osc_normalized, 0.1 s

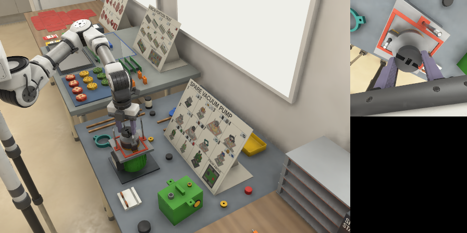R 559 -185 194, 0 0 -100, 70 -71 0, 47. Base. Camera 300 -1105 953, 37 71 -60, 88 -48 -3

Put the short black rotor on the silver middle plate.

[0.003, -0.002, -0.002, 0.000, 0.000, 0.000, 0.33, 0.000, 0.000, 0.000]
